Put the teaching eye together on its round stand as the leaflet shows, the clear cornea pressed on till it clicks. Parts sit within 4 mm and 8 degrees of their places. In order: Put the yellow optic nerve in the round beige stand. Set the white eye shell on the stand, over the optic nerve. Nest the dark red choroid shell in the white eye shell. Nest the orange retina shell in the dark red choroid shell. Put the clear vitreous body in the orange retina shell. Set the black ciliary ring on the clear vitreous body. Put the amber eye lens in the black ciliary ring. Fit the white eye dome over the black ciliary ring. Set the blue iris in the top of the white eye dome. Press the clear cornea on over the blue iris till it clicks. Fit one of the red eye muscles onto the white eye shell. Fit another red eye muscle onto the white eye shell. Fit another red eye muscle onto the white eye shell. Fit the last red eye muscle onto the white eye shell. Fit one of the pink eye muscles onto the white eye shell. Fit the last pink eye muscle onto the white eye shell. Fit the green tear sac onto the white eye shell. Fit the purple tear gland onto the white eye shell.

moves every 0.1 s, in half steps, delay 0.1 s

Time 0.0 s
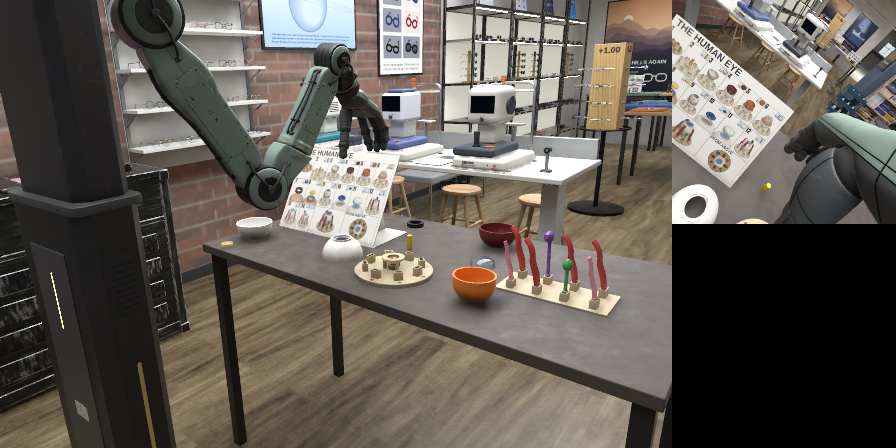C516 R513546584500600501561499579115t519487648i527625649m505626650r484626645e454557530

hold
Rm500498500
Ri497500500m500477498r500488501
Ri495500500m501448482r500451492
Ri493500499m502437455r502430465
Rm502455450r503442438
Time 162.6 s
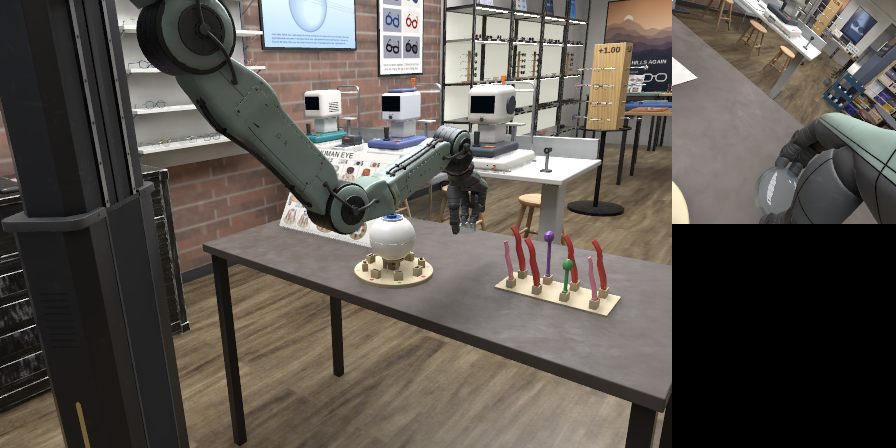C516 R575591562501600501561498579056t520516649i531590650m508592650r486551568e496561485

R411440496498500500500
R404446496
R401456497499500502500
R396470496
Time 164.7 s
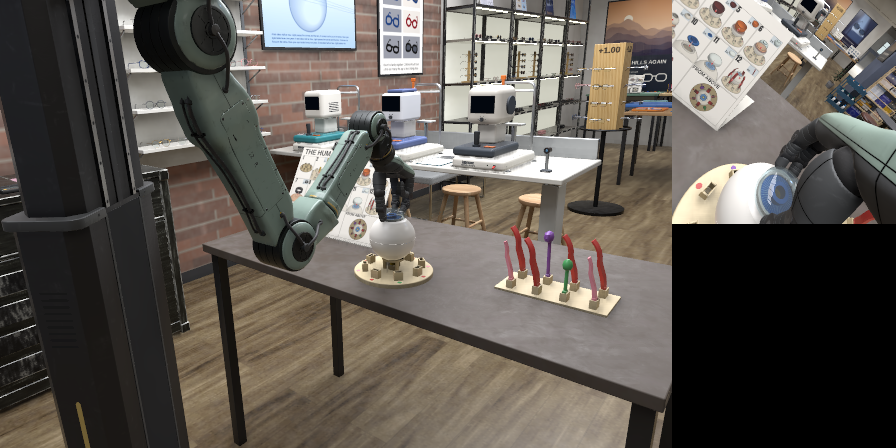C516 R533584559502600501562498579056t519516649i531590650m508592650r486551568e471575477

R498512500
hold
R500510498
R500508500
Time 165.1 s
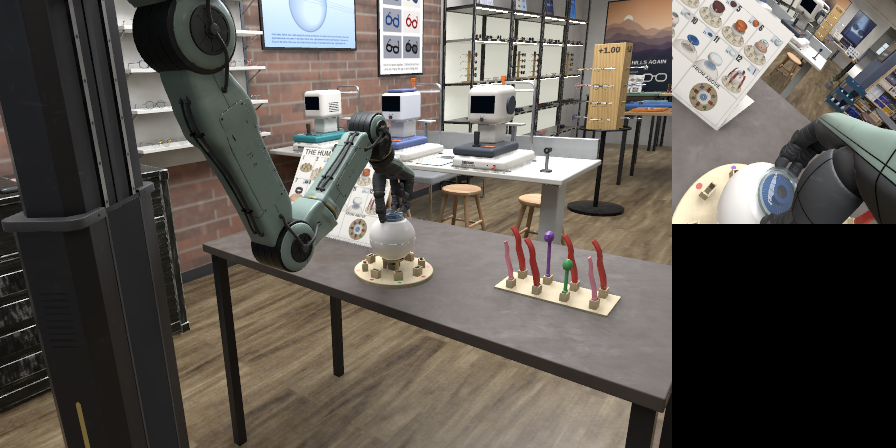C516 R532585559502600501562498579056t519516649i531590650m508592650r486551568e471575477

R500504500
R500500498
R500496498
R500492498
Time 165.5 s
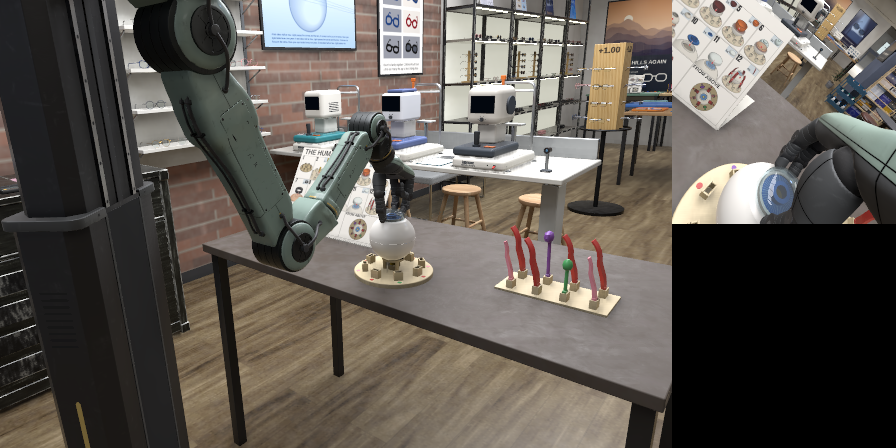C516 R532584559502600501562499579056t519516649i531590650m508592650r486551568e471575477

R500488500
R500490500
hold
hold
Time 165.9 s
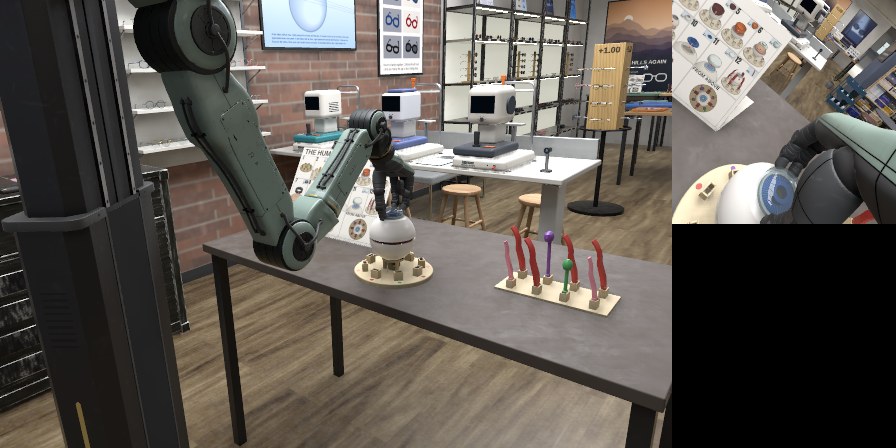C516 R532583559502600501562498579056t519516649i531590650m508592650r486551568e472574478

hold
R500502500
R500506500
R500508500
R500508500t502526496i498487498m500487497
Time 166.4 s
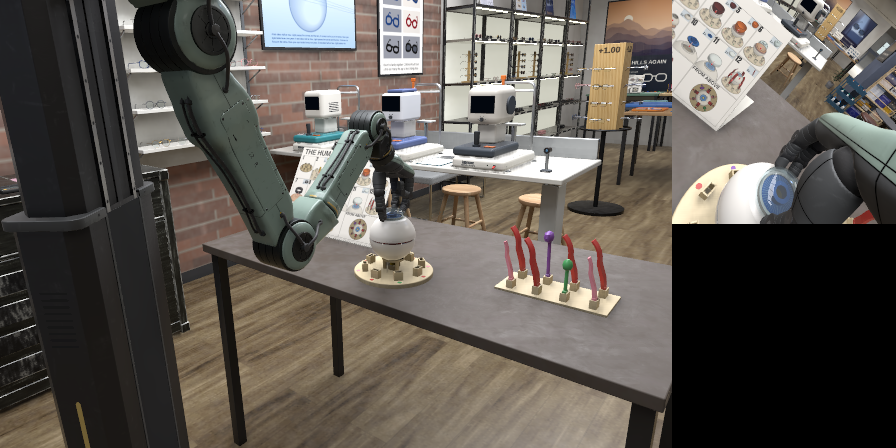C516 R532584559502600501562498579056t519516649i531590650m508592650r486551568e471575478

Rt500509499i499496499m500495499
R500498500t500499500i500501500m500501500
hold
Ri500501500m500501500
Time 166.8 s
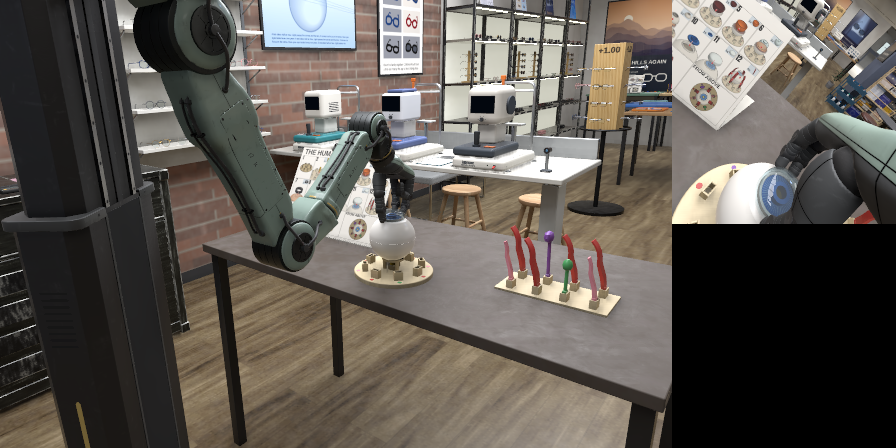C516 R533584559502600501562498579060t519513649i531591650m508594650r486551568e471575477

Rt500500499i500501500
R500496498t500498500i500503500m500503500
R500480498t500495500i500509500m500507500r500499503
R500464500t500493501i500511500m500510500r500498507
R502454501t501496500m500507500r500497508
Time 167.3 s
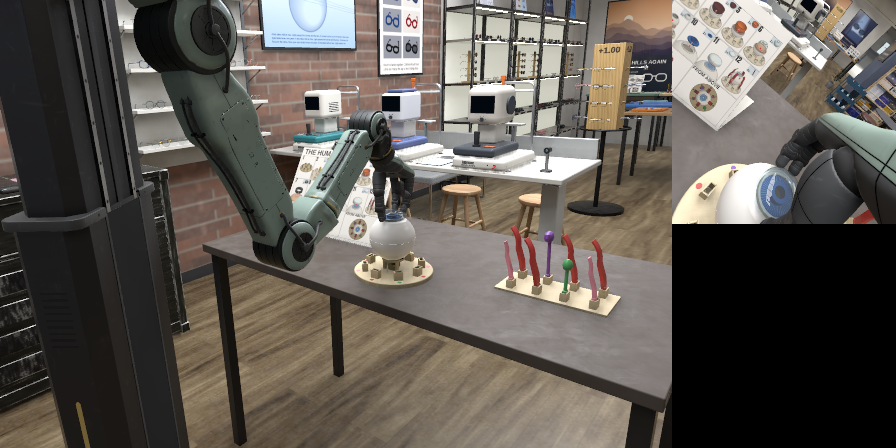C516 R532582559502600501562498579066t519511648i531596650m508597650r486551568e472574478

R500454500t501500500r500499507
R500470500r500500505
R500490500t500501500r500500503
hold
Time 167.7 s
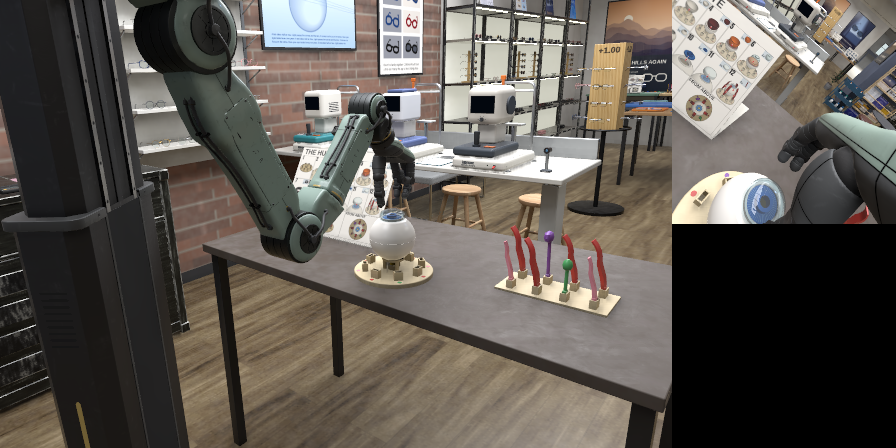C516 R533574559502600501562498579077t520508649i531604650m508604650r486549578e475572482

Rr500500501
Ri499500500
Rt500498501i498503501m500494498
Rt500492501i495510501m499474488
Rt500485500i493513500m499458467
Rt500483498i493516497m500459454
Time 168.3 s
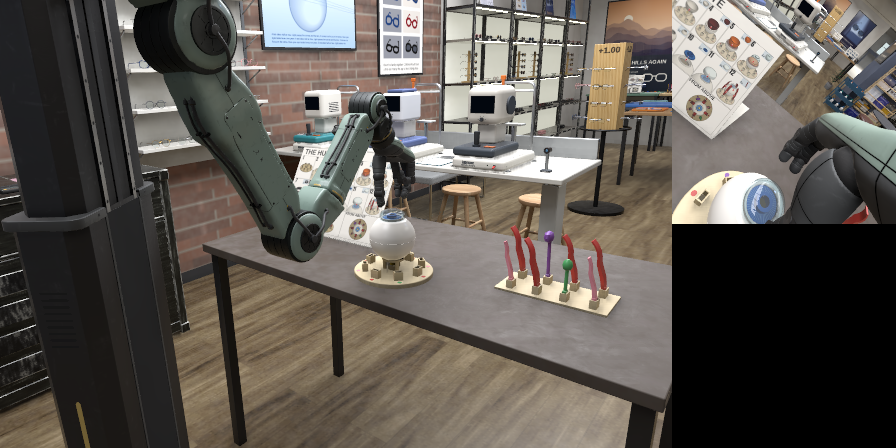C516 R533574559502600501562498579077t519502650i528611651m507585642r486549580e475572482

Rt500487498i493511497m501477456
Ri497507499m501492479
Ri498502500m501497492
Rm500500495
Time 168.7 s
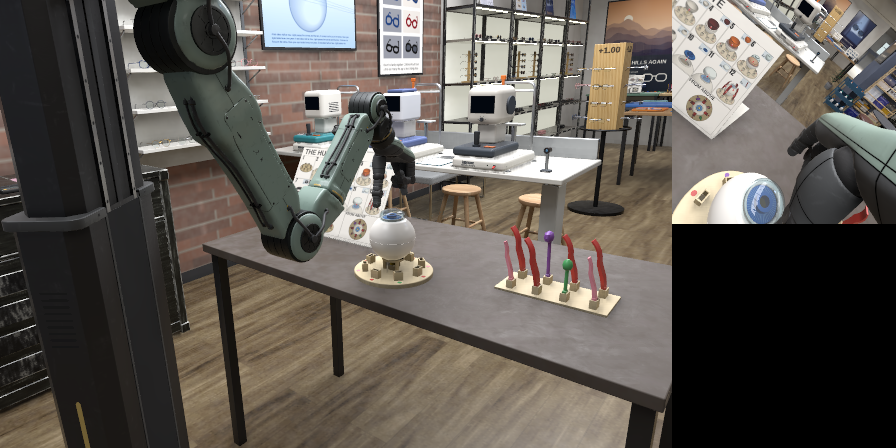C516 R533574559502600501562498579083t519487647i520626648m508552594r486549580e475572482

R504500499t500502501i499498501
R527494492t500505501i499495501
R554488485500500502500t500508501i500492501
R576492482500502502500t500511501i500492501
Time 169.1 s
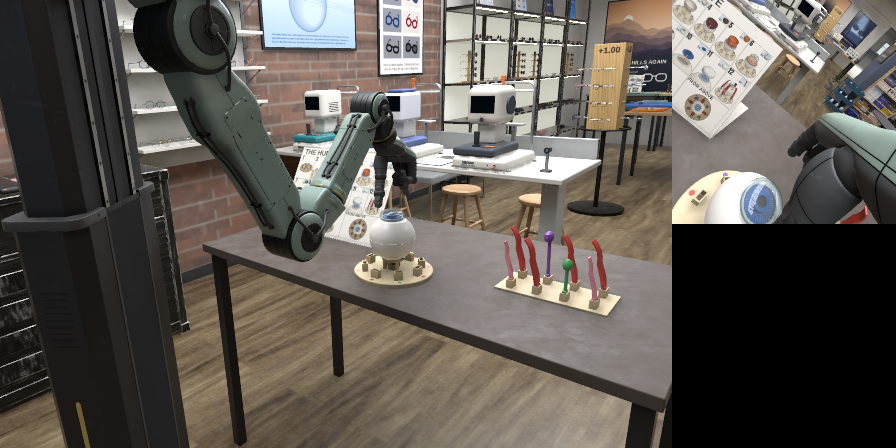C516 R537573558502600501562498579077t519489648i519619650m508553589r486549580e479570483

R590500481502504501500t500510501i500494499
R596504480
R595506478502502501500t500504499i500499498
R595508476t500503498i500497499
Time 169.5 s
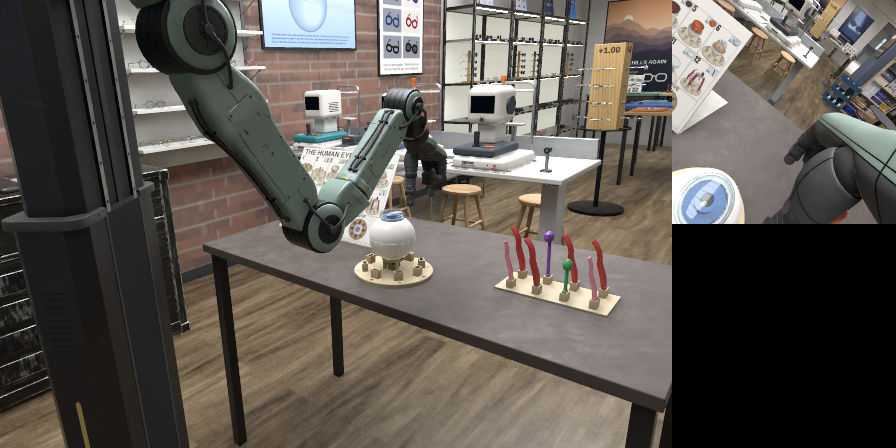C516 R557573554500600502563499578060t519502650i520609651m508553589r486549580e490565482

R595510478500502500500t500506499i500493500
R595510478500504500500t500508500i500490500
R595510476502504500500t500510500i500490500
R595512476t500511500i500489500
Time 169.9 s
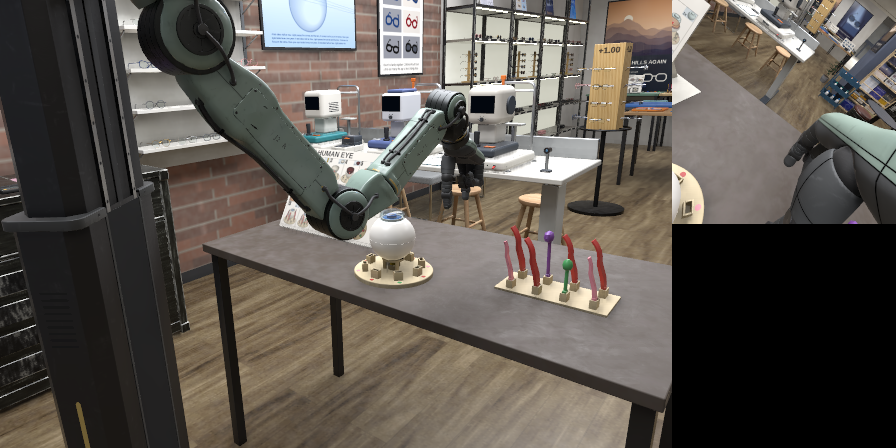C516 R578575549498600502564500577049t519509649i520601650m508553589r486549580e502558481

R595512478502502500500t500509500i500489500
R597512477502504500500t500509500i500489500
R593512478502504500500t500510500i500495500
R575512480502504500500t500499500
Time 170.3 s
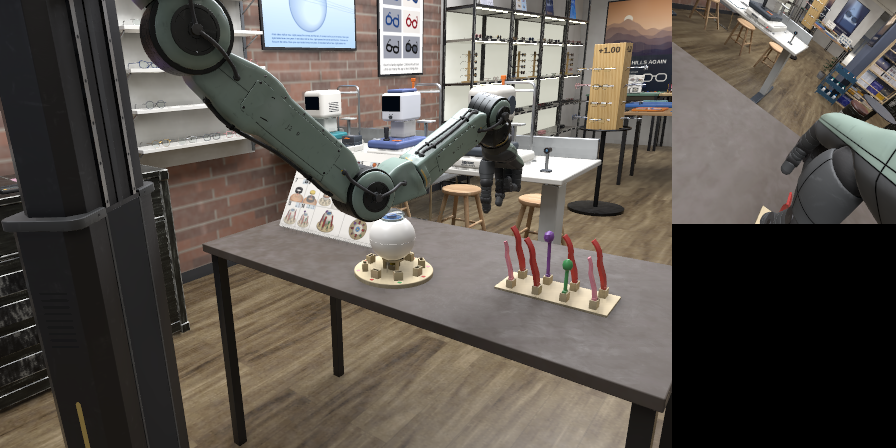C516 R599578544497600503566500575030t519521649i520587650m508552589r486549580e515547480

R554512483502504500500t501506499i501490498m500500499r500500499
R527508492t500501500i500497500m500500501r500499500
Rt500505500m500500501
R499500502t500508499i500494499m500500499r500500499
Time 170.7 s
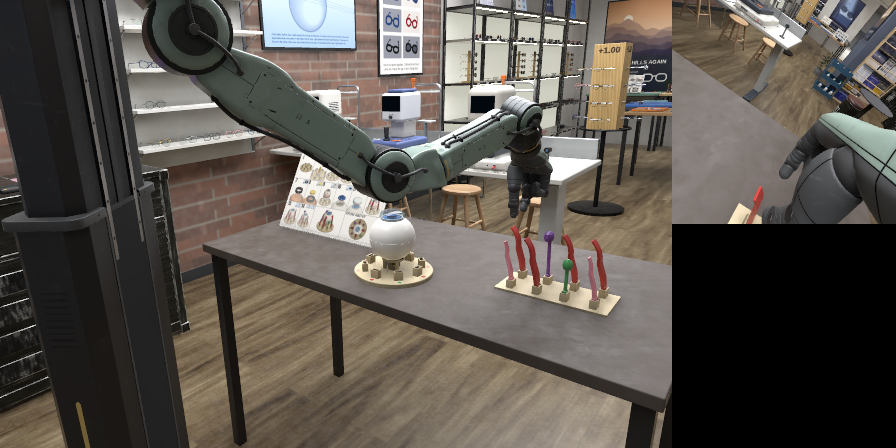C516 R609580541495600504567500574022t520526649i520581649m508552589r486548579e519543479

Rt500502500i500501500m500501500r500501500
Rm500500501
Rm500500501r500500501
R500510502
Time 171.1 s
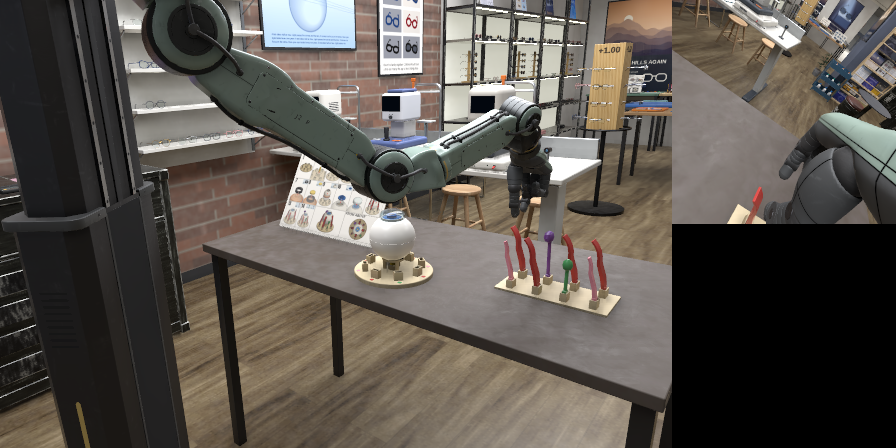C516 R609580542496600504567500574020t520529649i520583650m508553589r486549579e519543479

R500528502
R500538500502502500500
R500536500
R500534498500500500500
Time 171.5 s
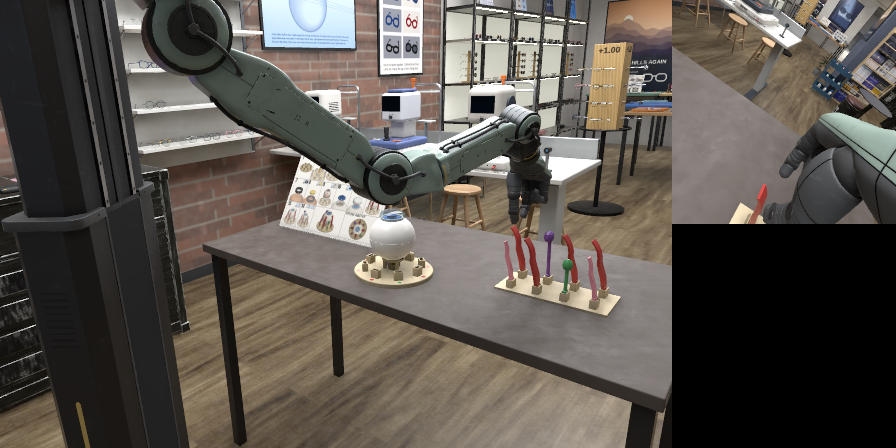C516 R609585542497600504568499574021t520528649i520584650m508552590r486548580e518544479

R498534500
R500534500
R500534500
R500524498
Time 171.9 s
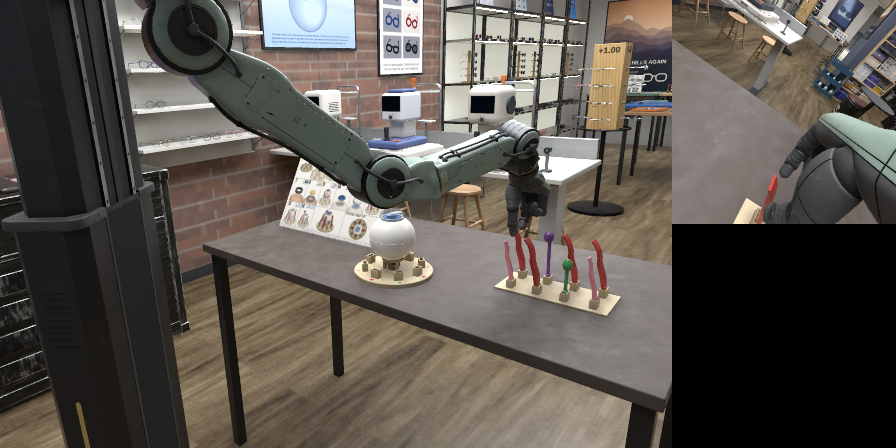C516 R609594542496600504568499574021t520528649i520584650m508552590r486548580e517546479

R498512499
R500502500
hold
hold
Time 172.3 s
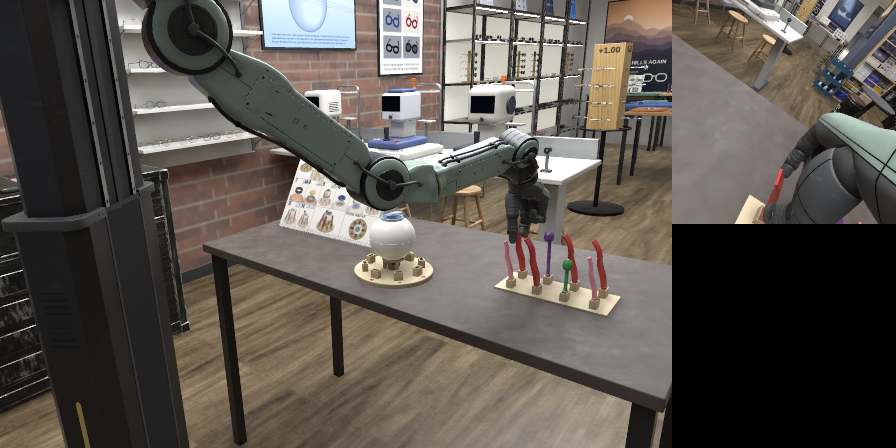C516 R609596542497600504568499574021t520528649i520584650m508552590r486548580e517546478

R500500498t500505500i500496500
R499502496t500506500i500495500
Rt500506500i500495500
Rt500505500i500495500
Rt500504500i501495500
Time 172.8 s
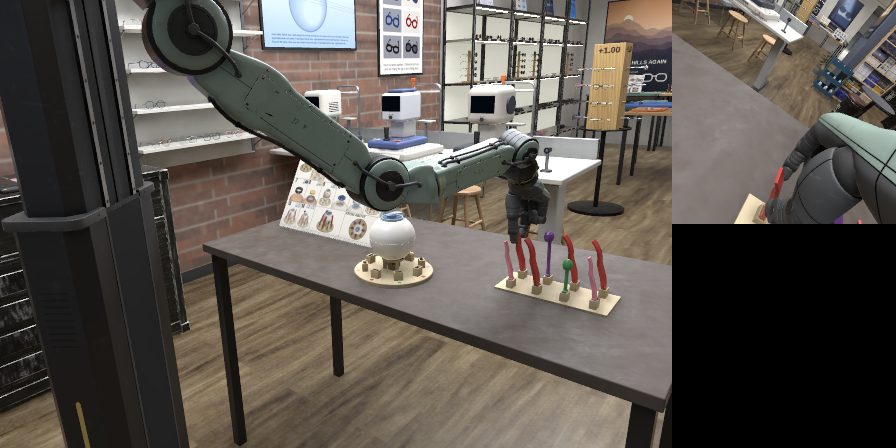C516 R609597541497600504568499574012t520535649i520579650m508552589r486548580e517546478

Rt500504500i501494500
Rt500504500i501494500
Rt500502499i500497499
Rt501508497i501492497m500500498r500500498
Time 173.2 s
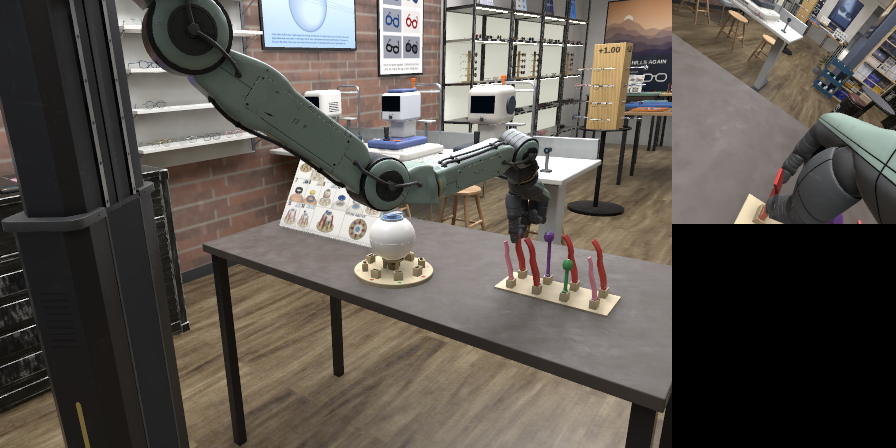C516 R609597541497600504568499574008t520537649i521575650m508552589r486548580e517546478

Rt501514495i502487495m500500496r500500496
Rt501516495i502486495
R500498500t501515496m500500496r500500496
R500482500m500500496r500500497
R500466500i502487496m500500496r500500497
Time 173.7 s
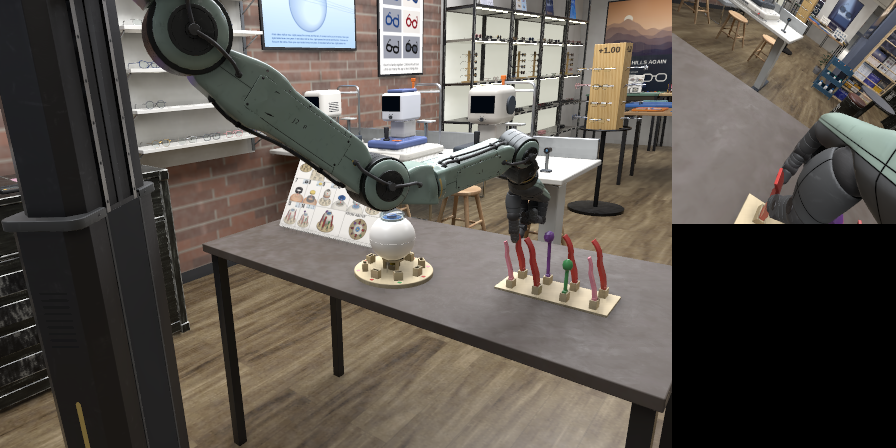C516 R609596541496600504568499574006t520538648i521574650m508553585r486549575e517546478

R500460500m500500496r500501497
R500466500
R500480500m500500496r500501497
hold
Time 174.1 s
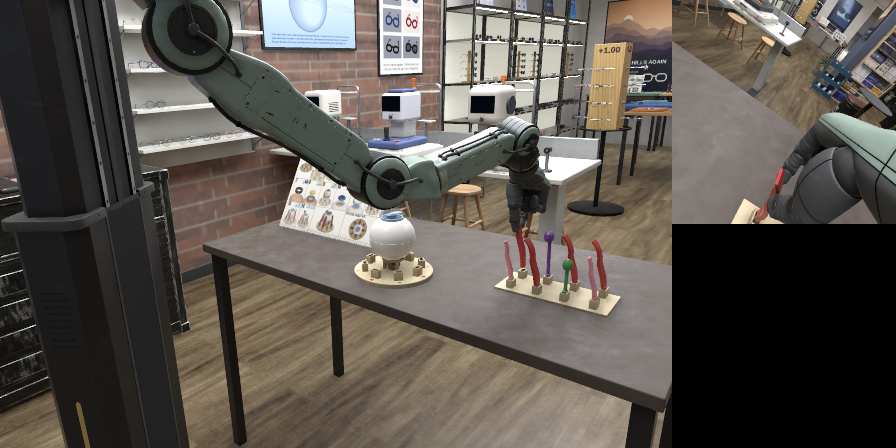C516 R609589541497600504568499574006t520538648i521574650m508553580r486550571e517545478

Rm500501497r500501497
hold
R494498501
R470492503m500501499r500501499
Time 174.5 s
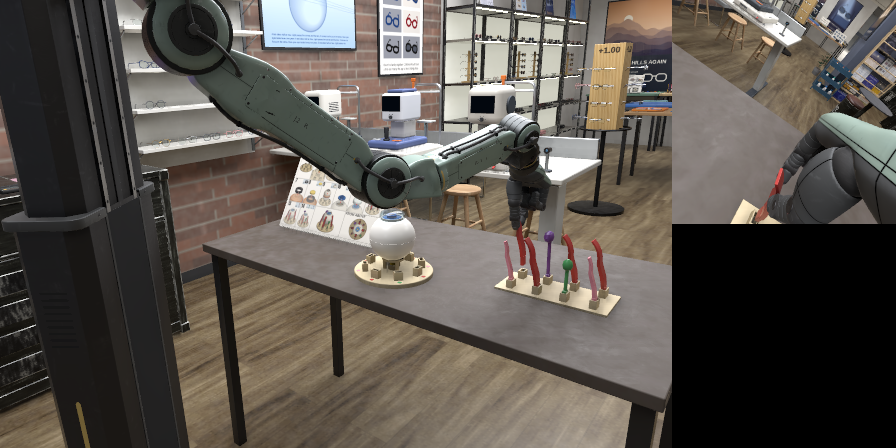C516 R609588541497600504568499574006t520538648i521574650m508554577r486551568e517546479

R440486506502500501500
R415488507503502503500
R401492509503502505500
R396494510503500505500
